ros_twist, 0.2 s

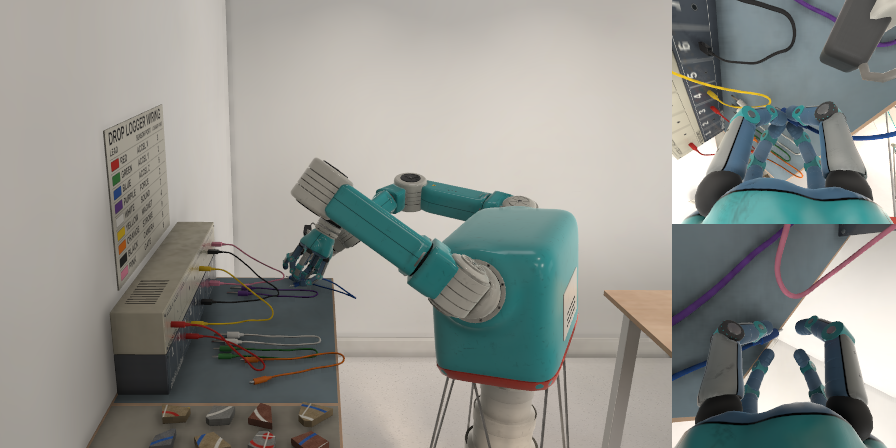R 596 -14 32, 77 0 -64, 45 -71 54, 38, tips 0 -25 123, 26 0 123, 0 26 123, -26 0 123. L 483 154 86, 34 41 -85, 18 -91 -38, 5, tips 0 12 120, 5 0 117, 0 -6 117, -13 0 121. Base. Camera -231 1346 650, 44 -85 -29, -89 -46 2

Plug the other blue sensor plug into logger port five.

right_twist: {linear: {x: 0.009, y: -0.001, z: -0.041}, angular: {x: 0.00, y: 0.00, z: 0.00}}
right_gripper: {position: 0.038}
right_thumb: {thumb_x: 0.000, thumb_y: 0.000, thumb_z: 0.000}
right_index: {index_x: 0.000, index_y: 0.000, index_z: 0.000}
right_middle: {middle_x: 0.000, middle_y: 0.000, middle_z: 0.000}
right_ring: {ring_x: 0.000, ring_y: 0.000, ring_z: 0.000}
left_twist: {linear: {x: 0.000, y: 0.000, z: 0.000}, angular: {x: 0.00, y: 0.00, z: 0.00}}
left_gripper: {position: 0.000}
left_thumb: {thumb_x: 0.000, thumb_y: 0.000, thumb_z: 0.000}
left_index: {index_x: 0.000, index_y: 0.000, index_z: 0.000}
left_middle: {middle_x: 0.000, middle_y: 0.000, middle_z: 0.000}
left_ring: {ring_x: 0.000, ring_y: 0.000, ring_z: 0.000}
cmd_vel: {linear: {x: 0.000, y: 0.000}, angular: {z: 0.00}}
